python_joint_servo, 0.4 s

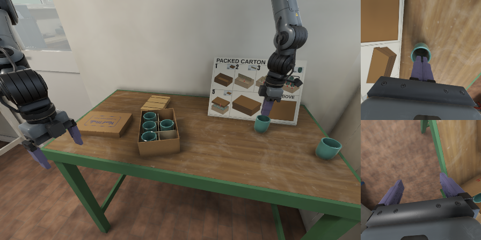R joints -26 13 -16 98 -12 -69 -16, 227 -199 132, 0 0 -100, -73 69 0, 94. L joints 9 63 -66 65 -30 -5 -39, 219 559 102, 0 0 -100, 87 -50 0, 4. Torso joints 786. Base. Camera 679 31 484, -78 25 -57, 32 95 -2
right.servo_j([-0.449, 0.226, -0.279, 1.708, -0.203, -1.209, -0.274])
right.gripper.move(0.094)
left.servo_j([0.159, 1.106, -1.159, 1.141, -0.526, -0.091, -0.680])
left.gripper.move(0.004)
torso.move(0.786)
base.move(0.000, 0.000, 0.000)

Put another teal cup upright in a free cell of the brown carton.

left.servo_j([0.171, 1.051, -1.169, 1.056, -0.517, -0.071, -0.709])
left.gripper.move(0.007)
